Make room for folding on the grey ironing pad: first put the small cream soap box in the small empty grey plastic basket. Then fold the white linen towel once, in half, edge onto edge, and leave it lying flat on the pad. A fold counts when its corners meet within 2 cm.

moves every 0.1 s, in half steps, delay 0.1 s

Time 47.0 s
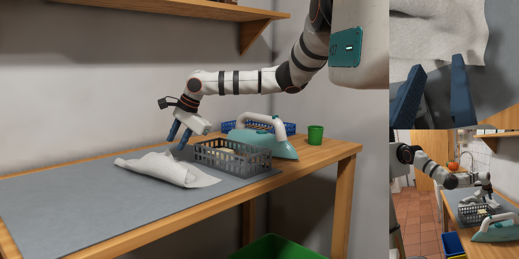C512 R481564499459590513427459555039e565510461

R524506440524416470500
R524506440518412473500
R523506437511410476500
R523506437506410479500
R523506437506410479500
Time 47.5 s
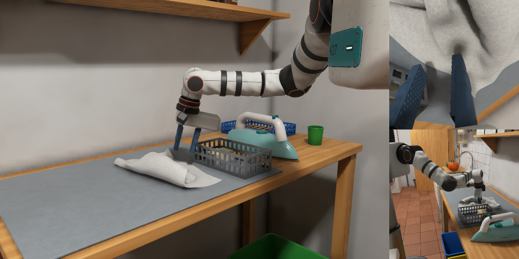C512 R488566481477597505408481465039e567513460

R522506441506412479500
R521504445506418479500
R520504453506430481500
R516502462503442484500
R512502472502456490500
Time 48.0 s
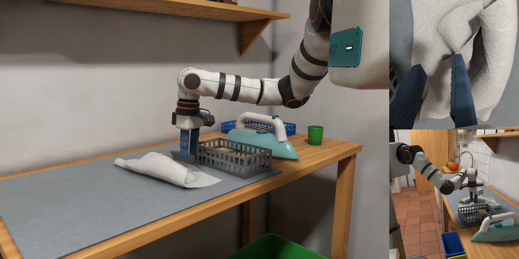C512 R494567467495600499457498410039e562522452

R508502479501472494500
R506502489501486496500
hold
hold
hold
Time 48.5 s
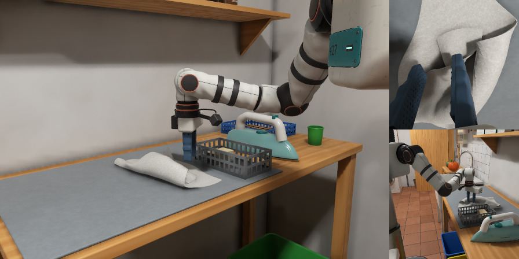C512 R496568464500600500475500403039e562524450

hold
R500500498500484502507
R503502496500466502521
R505504495501452504500
R505504493501440506535
R506504491499436506500
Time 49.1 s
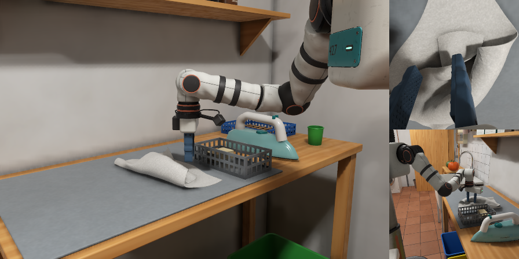C512 R496569464498600499498499400057e564523451

R506504491499436506513
R504504493498438508500
R504506493499444506505
R504516493499460504500
R502526490499474504500
